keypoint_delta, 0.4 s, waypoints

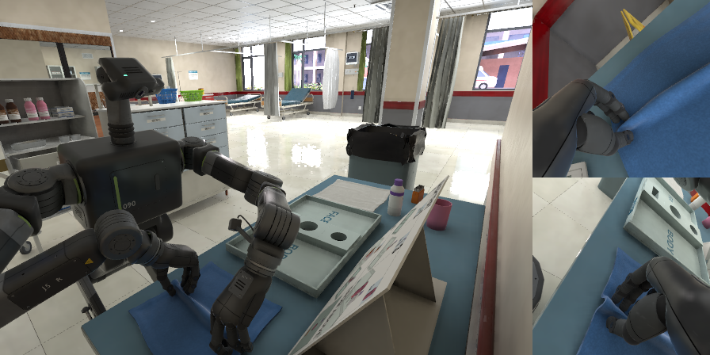R -214 448 509, 0 100 0, 69 0 72, 15, tips 15 24 124, 21 56 125, 4 53 126, -12 47 122, -28 49 110. L -71 448 371, 0 100 0, 69 0 72, 16, tips 15 -37 125, 21 -66 126, 5 -71 126, -12 -47 122, -28 -49 109. Base. Camera 465, -1 34 94, 100 3 0

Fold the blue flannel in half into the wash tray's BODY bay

R500501499509500511488500489t504536488i499483493m501489495r500500499l500500499 L500502500490501489512501513t500490500i500502499m500501500r500501500l500500500 B500500500
